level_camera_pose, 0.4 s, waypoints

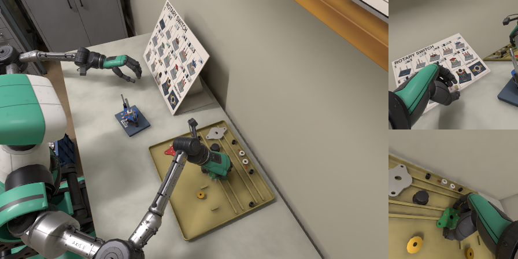R 97 786 376, 0 100 0, 100 0 1, 44, tips 15 6 124, 15 87 125, 6 44 74, -10 40 66, -21 39 59. L -235 728 778, 64 75 -16, -77 63 -14, 20, tips 15 -30 124, 21 -64 125, 4 -65 125, -12 -65 122, -27 -67 109. Base. Camera 806, 2 82 58, 100 -2 0
R524696344500600500600500501044t500500500i500500500m500500500r500500500l500500500 L441682445564575484423563486020t500500500i500500500m500500500r500500500l500500500 B500500500

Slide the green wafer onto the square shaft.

R524697344500600500600500502034t500507500i500493500r500500499l500500499 L441682444564575484423563486020t500499499m500501499
